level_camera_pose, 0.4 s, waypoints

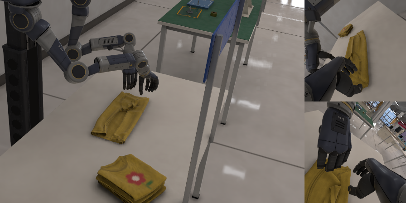R 67 969 1780, -1 100 -3, 52 3 86, 42, tips 15 18 124, 21 75 125, 4 76 125, -13 76 122, -27 78 109. L -34 988 1854, -1 100 -6, -13 6 99, 42, tips 15 -19 124, 21 -75 125, 4 -76 125, -13 -76 122, -27 -78 109. Base. Camera 1051, 5 50 86, 99 -11 0
R517742695499600497552503586042t500500500i500500500m500500500r500500500l500500500 L491747713499600494487506599042t500500500i500500500m500500500r500500500l500500500 B500500500

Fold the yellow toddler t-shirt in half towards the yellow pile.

R518749705499600496541504591042 L491750714499600494498506600042
